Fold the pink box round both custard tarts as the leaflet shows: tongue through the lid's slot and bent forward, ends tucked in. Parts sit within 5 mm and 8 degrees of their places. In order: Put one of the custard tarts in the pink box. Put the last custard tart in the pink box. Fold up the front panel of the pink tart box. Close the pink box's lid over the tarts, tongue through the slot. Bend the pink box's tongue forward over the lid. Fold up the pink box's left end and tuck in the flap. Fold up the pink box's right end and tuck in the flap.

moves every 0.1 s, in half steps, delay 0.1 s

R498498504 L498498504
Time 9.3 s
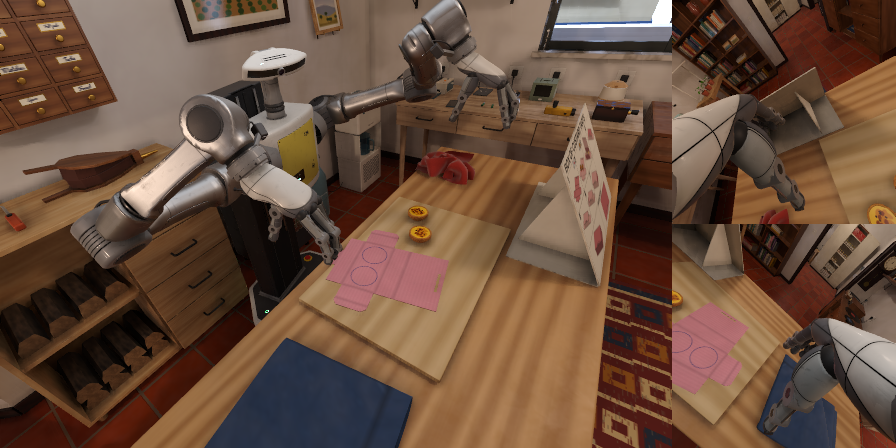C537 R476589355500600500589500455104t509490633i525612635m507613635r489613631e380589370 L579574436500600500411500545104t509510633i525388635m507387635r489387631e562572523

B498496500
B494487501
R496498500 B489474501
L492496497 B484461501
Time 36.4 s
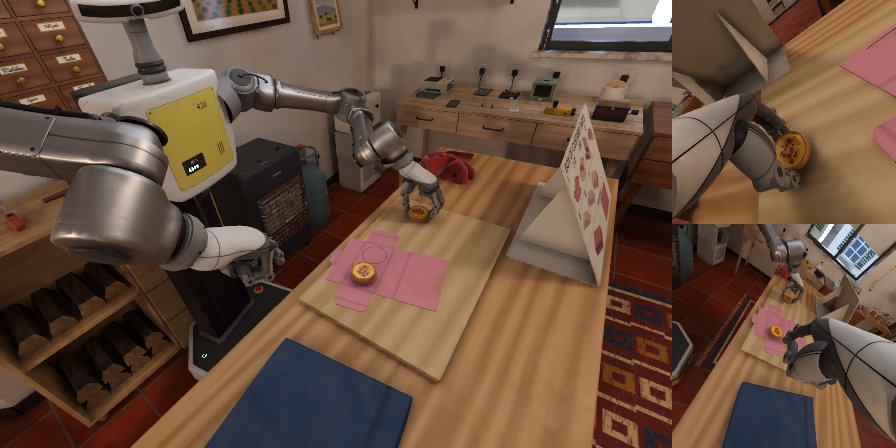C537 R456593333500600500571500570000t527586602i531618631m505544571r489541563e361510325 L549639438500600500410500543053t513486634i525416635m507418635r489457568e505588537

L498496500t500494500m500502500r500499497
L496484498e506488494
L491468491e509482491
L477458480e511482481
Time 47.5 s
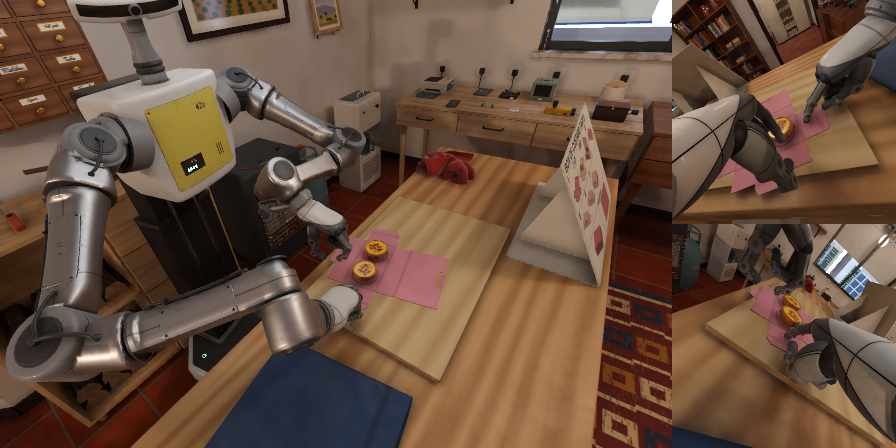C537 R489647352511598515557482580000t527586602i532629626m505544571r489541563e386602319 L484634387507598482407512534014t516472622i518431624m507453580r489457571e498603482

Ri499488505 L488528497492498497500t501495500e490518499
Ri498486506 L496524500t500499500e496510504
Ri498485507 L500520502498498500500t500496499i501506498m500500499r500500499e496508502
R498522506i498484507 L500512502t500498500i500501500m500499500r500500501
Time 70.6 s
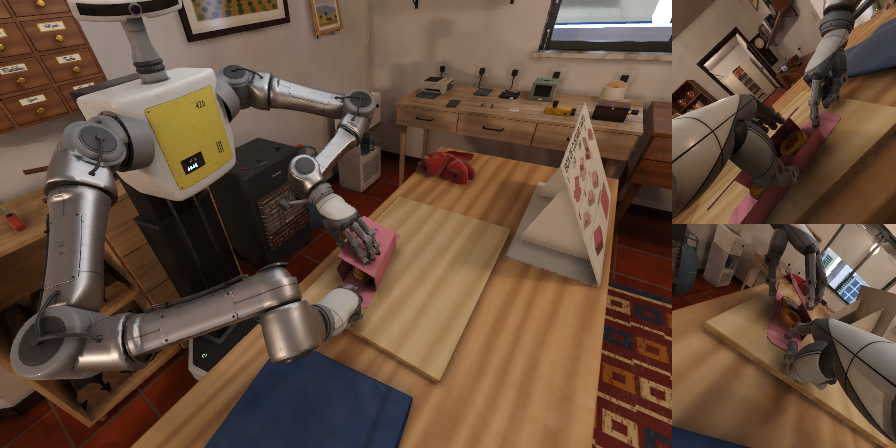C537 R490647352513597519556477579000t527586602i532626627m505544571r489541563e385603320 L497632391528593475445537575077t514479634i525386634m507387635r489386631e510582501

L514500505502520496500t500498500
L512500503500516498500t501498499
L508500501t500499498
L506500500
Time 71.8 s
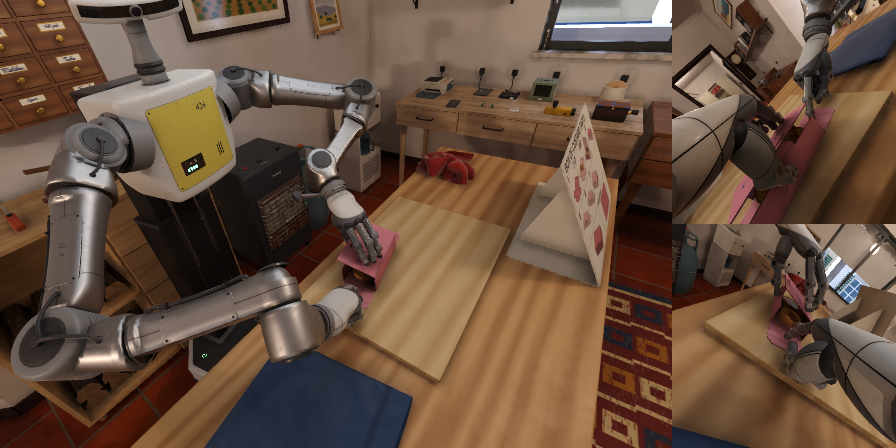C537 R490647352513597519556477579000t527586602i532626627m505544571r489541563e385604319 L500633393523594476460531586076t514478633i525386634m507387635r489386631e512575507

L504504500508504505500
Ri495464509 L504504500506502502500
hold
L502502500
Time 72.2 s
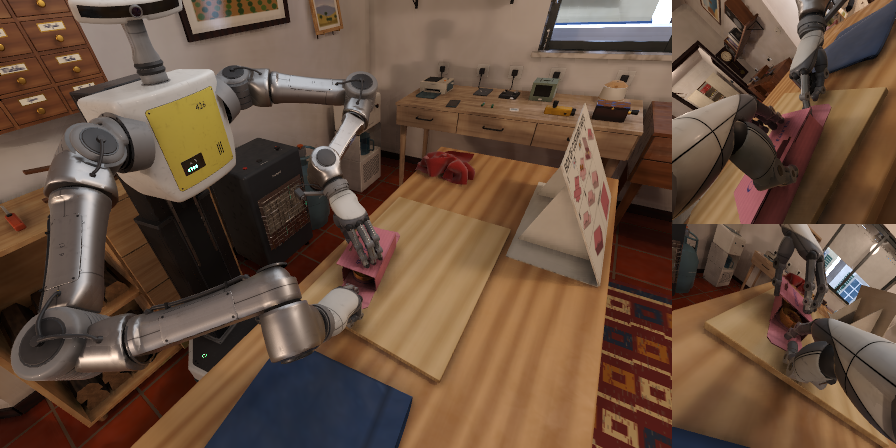C537 R490647352513597519556477579000t527586602i532626627m505544571r489541563e385604319 L500633393520596480462527588076t514478633i525385634m507387635r489386631e512571506

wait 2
L502504500504500502500
L502506500508502505500
L502508500510502505500
L502508500510502505500
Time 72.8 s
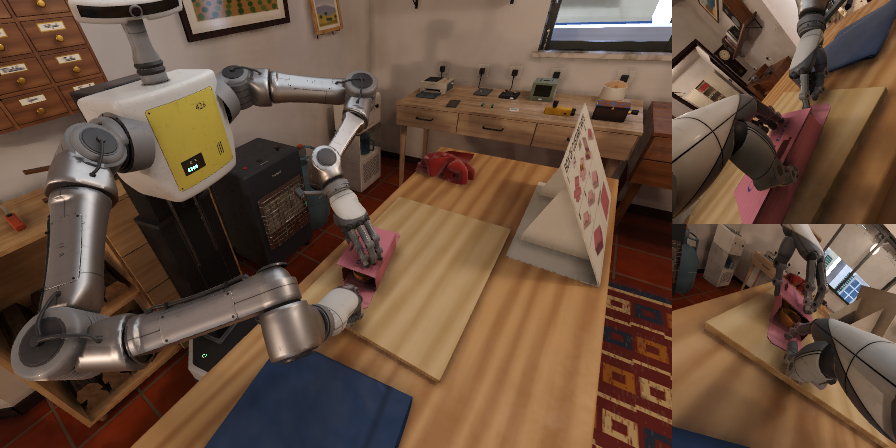C537 R490647352513597519556477579000t527586602i532626627m505544571r489541563e385604319 L500633393519596481462526589077t514478633i525385634m506386635r489386631e513570506

L504508504508502503500m501503501
L505510510
Ri496464509 L512510525e501486516
L521510539t501499500i500505502m500506501
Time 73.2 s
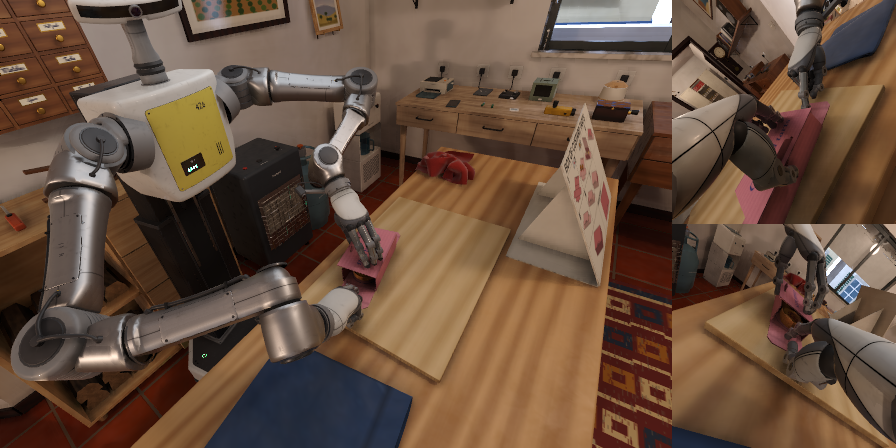C537 R490647352513597519556477579000t527586602i532627627m505544571r489541563e385604319 L500633394518597483463522590079t514479633i525383633m507383634r489386631e513568506

L525510548t501499500i499506502m499508501
L523510550
L519508539
L516510527
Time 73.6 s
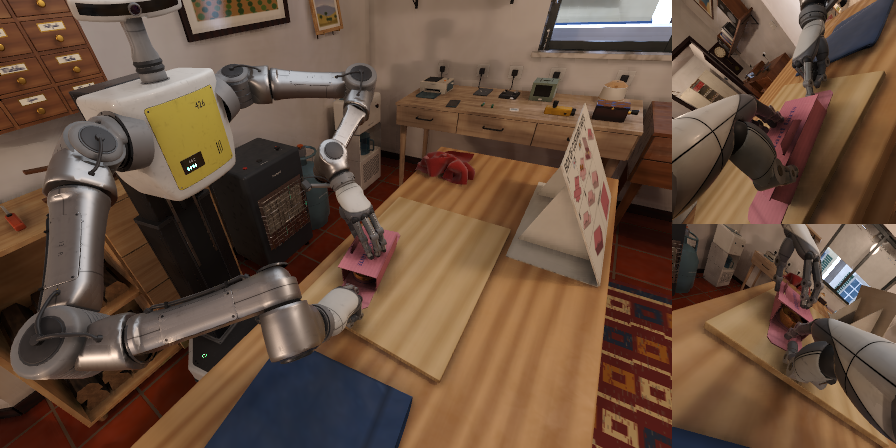C537 R490647352513597519556477579000t527586602i532626627m505544571r489541563e385603320 L503634401518597483463522590079t514478633i525384633m507383634r489386631e513567515

hold
hold
hold
R498520502 L504510502i500502501m500503501
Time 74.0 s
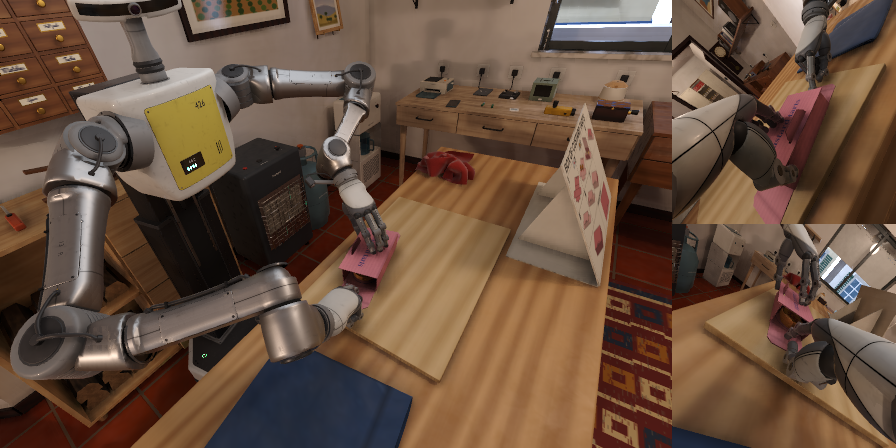C537 R490647352513597519556477579000t527586602i532626627m505544571r489541563e385603320 L505634405518597483463522590078t514478633i525384634m507383634r489386631e512567518

R504504506 L502512502t500501500i500499500m500500501
R505490508 Lm500501500
R502478504i495466506 Lm500502500
R500458498 Lt500502500i500501500
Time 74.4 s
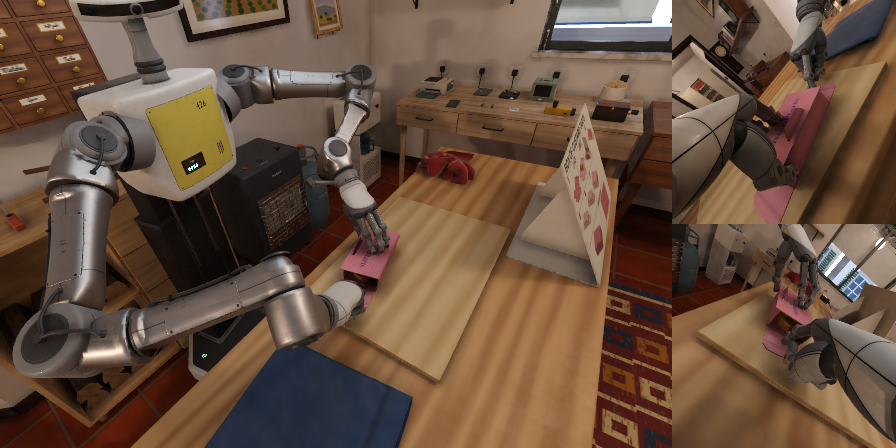C537 R491644354511598516557481580000t527586602i531612633m505544571r489541563e387602319 L506634405518597483463523590082t514479633i525381632m507380633r489386631e512567519

R500438496i496476501
R504426506i500502500 Lt499505500m500504502
R507432522i502517499 Lt498512500i500503501m500507502
R517456545i503520498 Lt497518501i500505502m500508503
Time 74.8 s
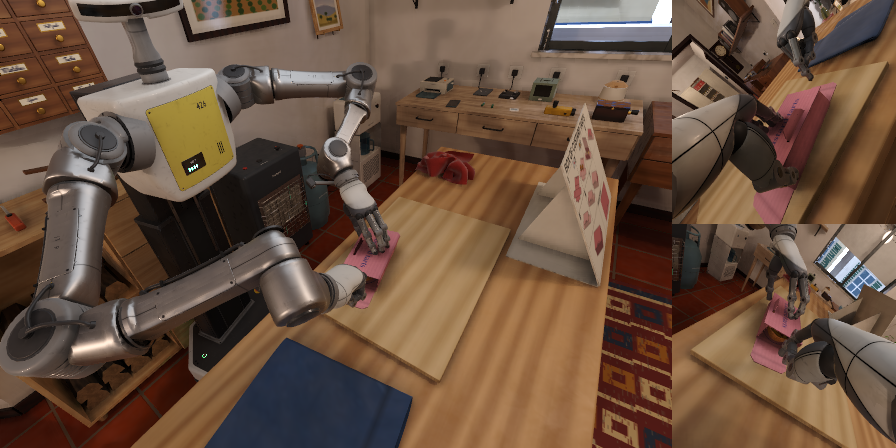C537 R492632354509599512557485581000t527584603i528594636m505544570r489541563e389596317 L506634405518597484463522590085t513483633i525383633m506381633r489386631e512567519

R524484558i502515497 Lt497521500i500506502m500510503
R524508556i502511497 Lt497517500i500506502m500510503
R519520541i501508497 Lt498511499i501506502m500511503
R510526527 Li500506502m500511503
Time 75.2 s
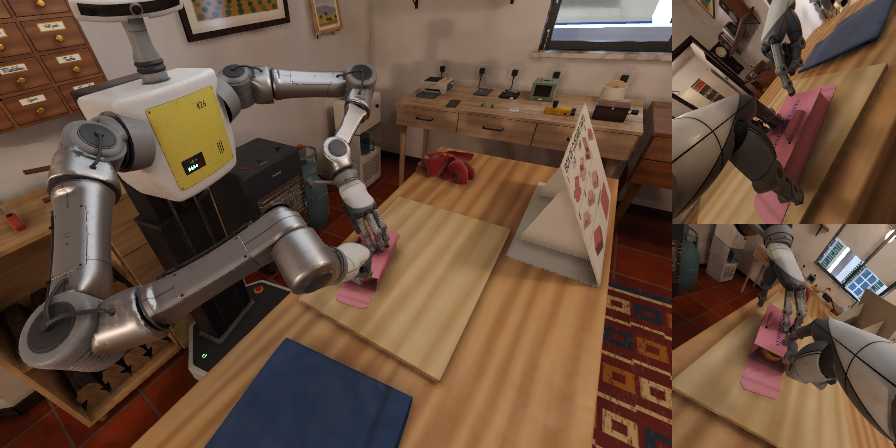C537 R496629364508599511557486581000t527585602i531616632m505544570r489541563e395595319 L506634405518597483463523590104t509507634i525386634m507384635r489386631e512567518

R503524516
R499518508 Lm500511502
R500512502
Lm499511502
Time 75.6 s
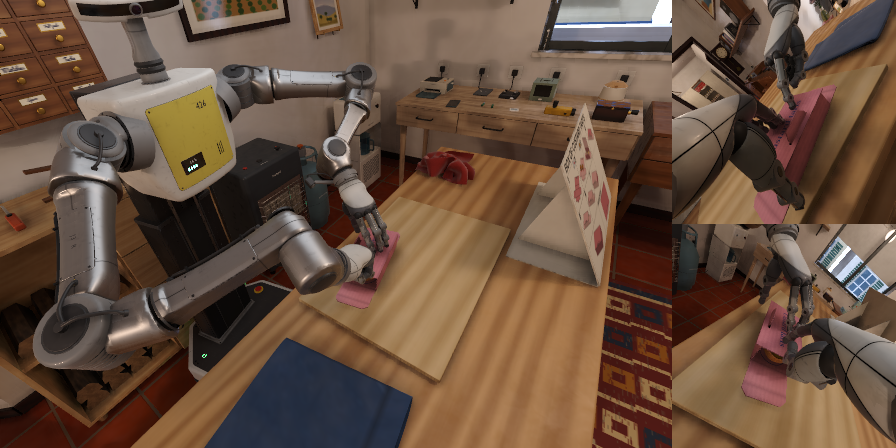C537 R497633367509599512557485581000t527585602i531619630m505544570r489541563e396598320 L506633405519597483463523590104t509510633i525388635m507385635r489386631e512567519

R500508502i500499501 Li500504501m499511502
Re506496498 Lm499512501
hold
Ri499498501
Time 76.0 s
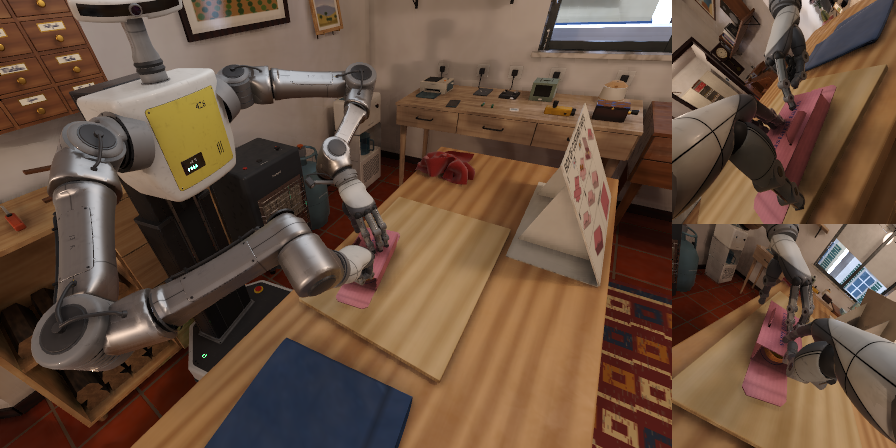C537 R497634366509599513557484581000t527585602i532620630m505544570r489541563e396598320 L505633404519597482463523590104t509510633i525389635m507386635r489386631e512567519

Li500502500
Ri499497501 L500514506506498504500m500511502
R502508504 L493506508504486506500i500501500
R504508504i499497501 L488496507499474508500e501506482
Ri498497502 L482490503495468508500i500499499e502510476
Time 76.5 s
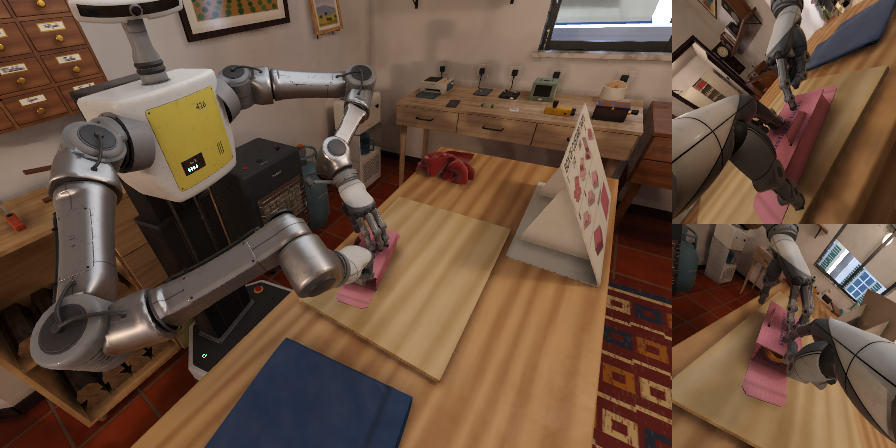C537 R497634367509599513557484581000t527585602i532620630m505544570r489541563e396598320 L505633405518597482460524589104t509510633i525390636m507388636r489386631e512568518

Ri498497502 L480488499494468506500i500496498
L480490497494468506500i500493498m500499500
L480494499494468506500m500492499
Ri500498501 L474492498501468508500m500491498
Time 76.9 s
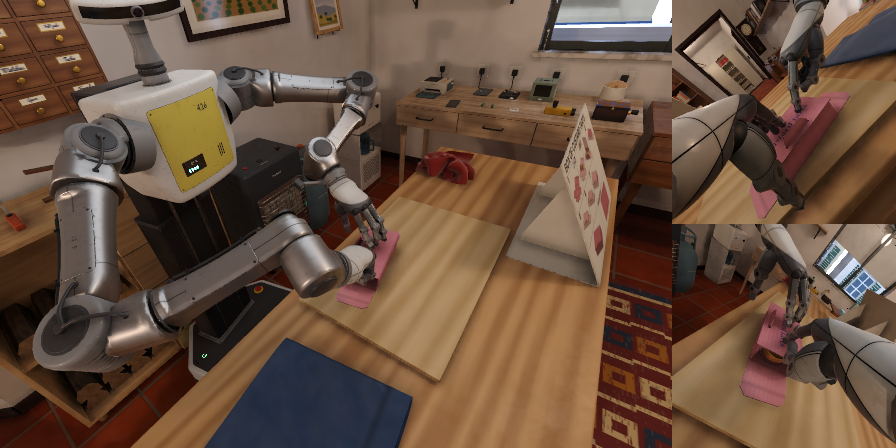C537 R498634367510599513557484580000t527585602i530619631m505544570r489541563e396598320 L502631405517597482440525576099t509510633i524392636m506397637r489386631e512572514

Ri500498500 L466488498509468513500i500499500m500493499
Ri500497500 L460486499515468515500e499484430
Ri500498500 L458486501515468517500m500499500e496484432
Ri500497501 L456488501513468515500e494492435
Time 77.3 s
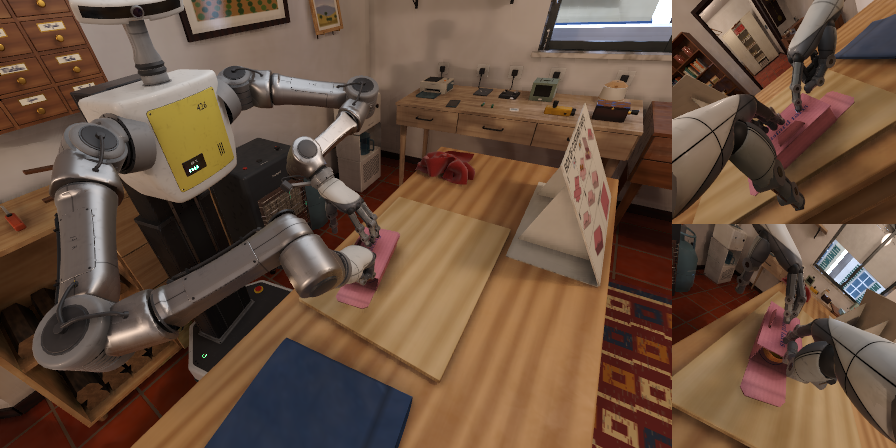C537 R498634367509599513557484580000t527585602i530619631m505544570r489541563e396598320 L495630404513599489422517561104t509510633i525388635m507387636r489386631e512573503

Ri500496502 L458490503509470513500e492504441
L466492504507478509500e493504457
Ri500496502 L474498506506488506500e496504476
R500508502 L482500507504496504500
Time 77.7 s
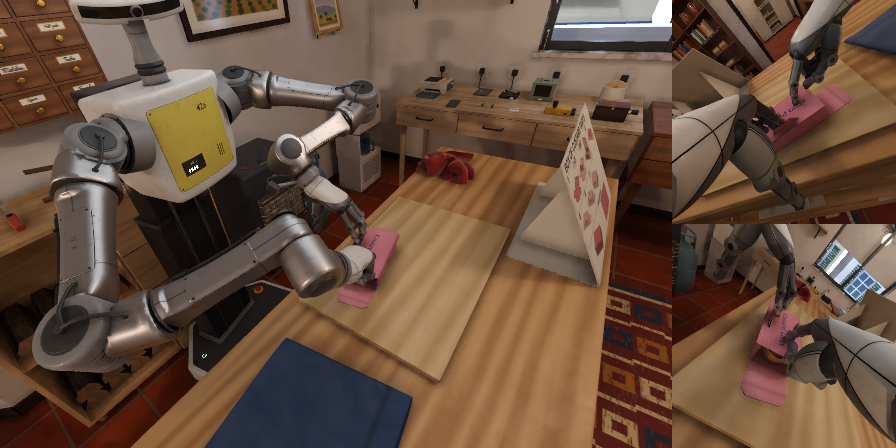C537 R497634367509599513557484581000t527585602i532619630m505544570r489541563e396598320 L487628405505600497411505544104t509510633i524387634m507387635r489386631e511573492

L488502507502500504500
Ri497496502 L496504504502500504500i501502501
L502508502502500504500m500503500
Ri496495502 L504510500502500504500
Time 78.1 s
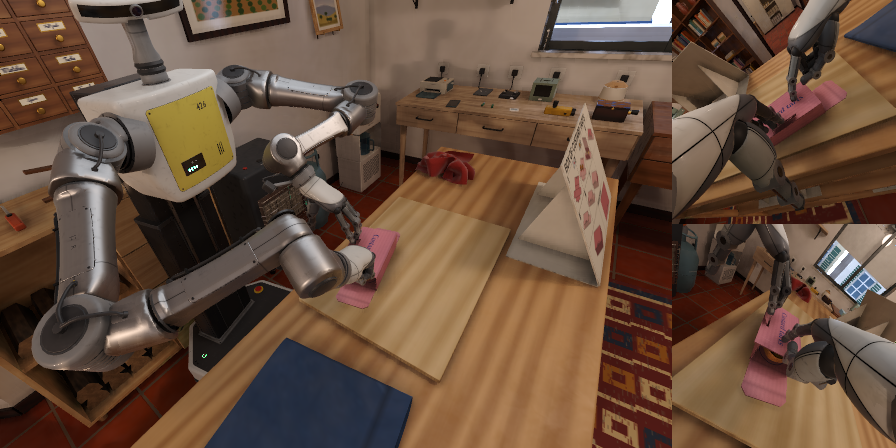C537 R497634367509599513557484581000t527585602i534619631m505544570r489541563e396598320 L485628406502600499410502543104t509510633i525386634m506385635r489386631e510573491

Ri496495502 L506512500m500503500
Li500501500
Ri497495502 Lm500503501
L502508502i500498499
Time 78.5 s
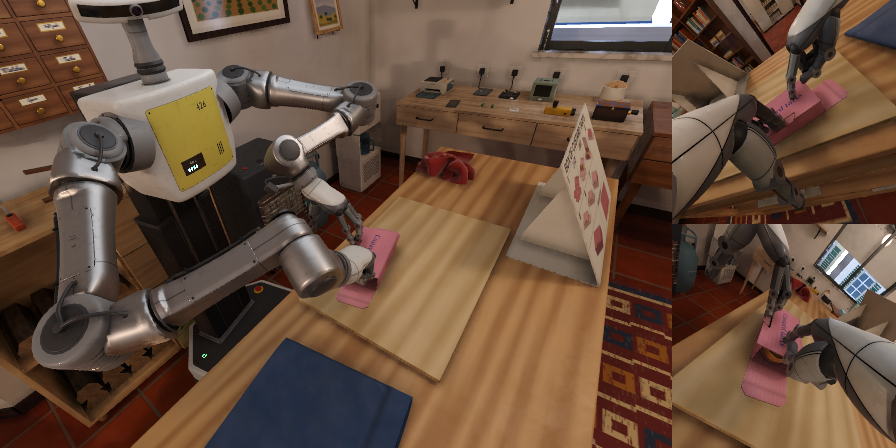C537 R497634367510599513557484581000t527585602i530620631m505544570r489541563e396598320 L485629405501600499410501543104t509510633i525390636m506386634r489386631e510574491

Ri499494502 Lm500504502
Li500494498
Li500493498
Ri500494502 Li500495498m500505502
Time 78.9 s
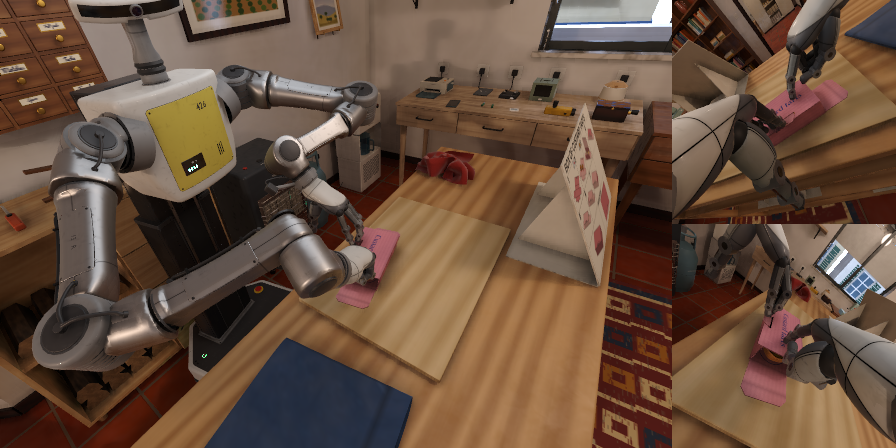C537 R497634367510599513557484580000t527585602i529620631m505544570r489541563e396598320 L486629405502600499410502543104t509510633i525392636m506385635r489386631e510574491

R500508502i501493502 L502508502m500506502
R502510500 L506510500i500499500
R504510498 L510514499
R504512498i501493503 L510516497
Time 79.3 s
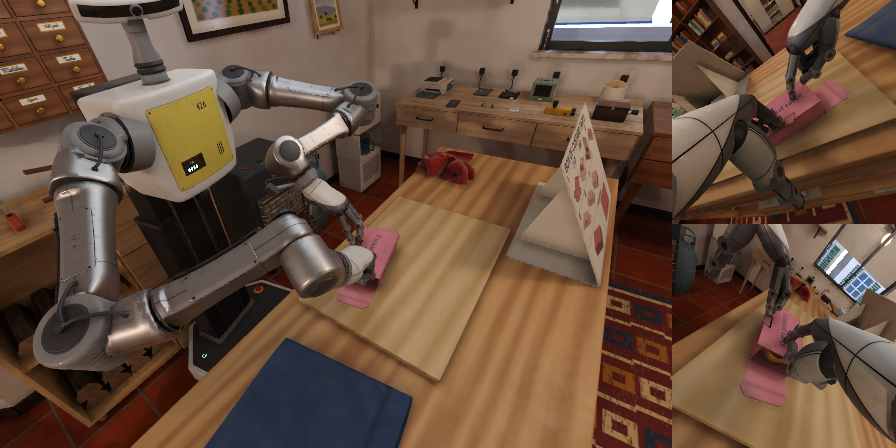C537 R498634367510599513557484580000t527585602i530619630m505544570r489541563e396598320 L486629405502600499410502543104t509510633i525390636m506386635r489386631e510574491

R502510500 L510518497
R500510500i503492503 L508518497m501506502
hold
Lm501509502
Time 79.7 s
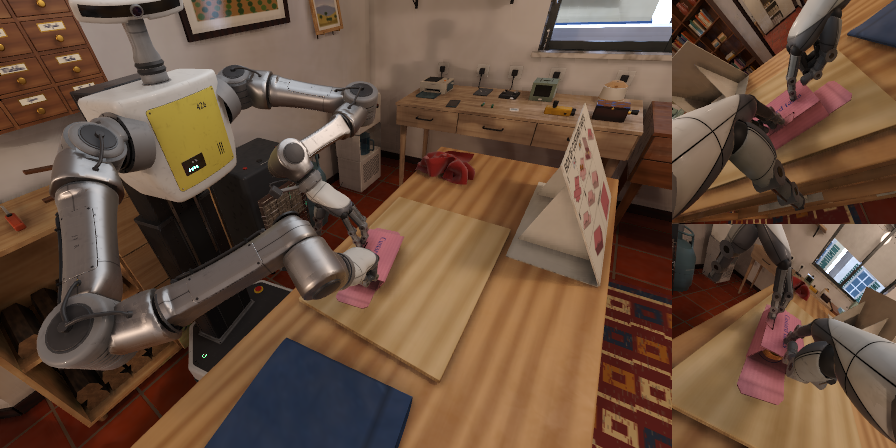C537 R499635366509599513558484580000t527585602i529619631m505544570r489541563e397598321 L489631404503600499410503543104t509510633i525387635m506384635r489386631e510574491

R496504502i504493503 Lm501509502
Lm501510502
Ri504493502
Ri504494502 Lm501511502
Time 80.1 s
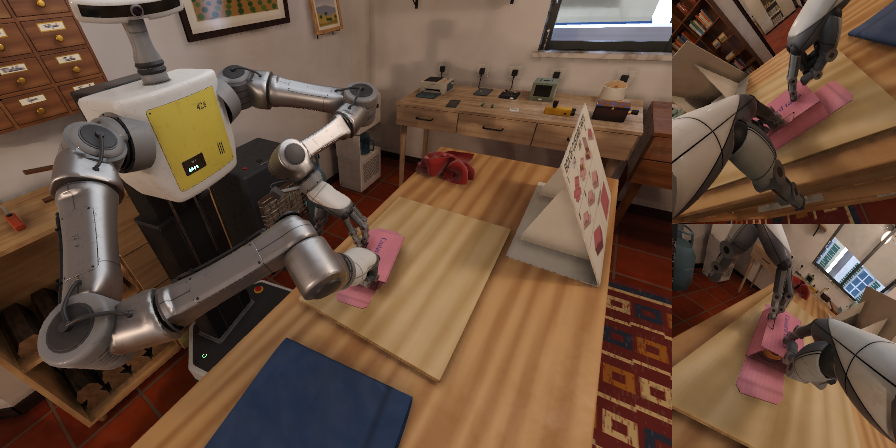C537 R499635366509599513558484580000t527585602i531618631m505544570r489541563e397598321 L489631404503600499409503542104t509510633i525387635m506385635r489386631e510574491

hold
R496508502i503494502 L498512502m501512502
R496508500i503495501 L500514500m501512503
hold
Ri502494501 Lm502512503
Ri502493502
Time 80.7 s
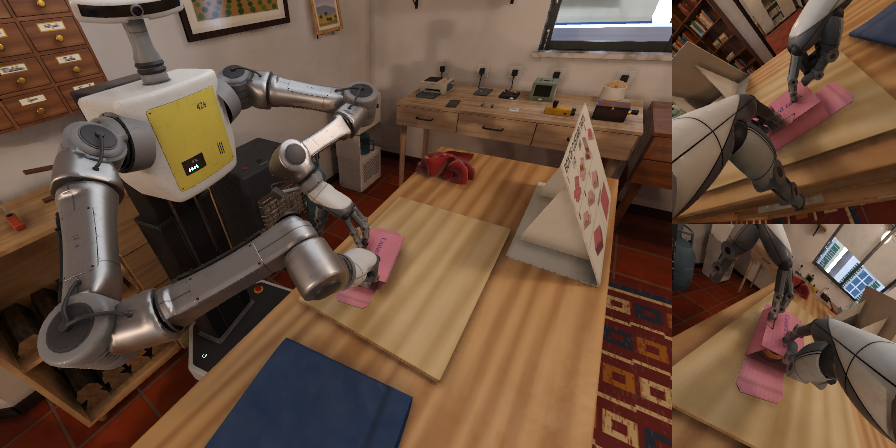C537 R499635365509599513558484580000t527585602i532619631m505544570r489541563e397598321 L489631403503600499409504542104t509510633i525387635m506387635r489386631e510574491

hold
hold
Ri501492502
hold
Ri501492503
hold
Ri501491503
Ri501492503 Lm502512502
hold
hold
Ri500492503
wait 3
Ri501493502
hold
hold
Ri500493502
Lm502512501
hold
hold
Lm502512502
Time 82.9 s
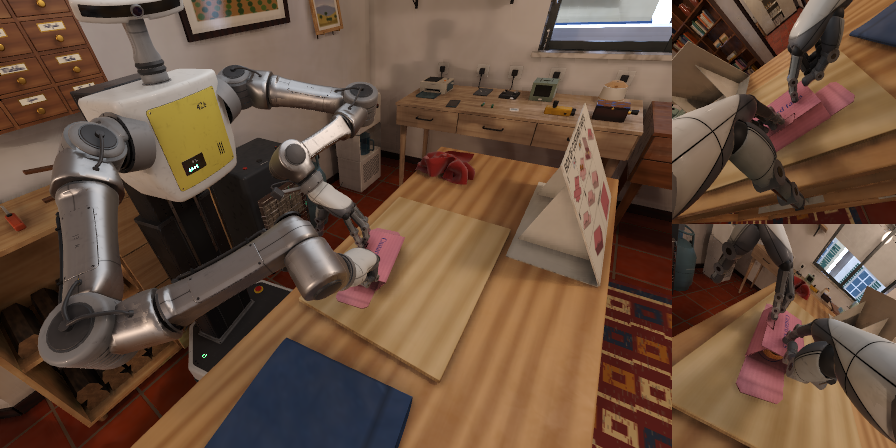C537 R499635366509599513558484580000t527585602i531619631m505544570r489541563e397598321 L490631403503600499409504542104t509510633i525387635m506387635r489386631e510574491

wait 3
Lm502512503
hold
hold
L496512502
R498504500 L496500502
R496502500i501492503 L494486504
R490500503 L494474506e504478504
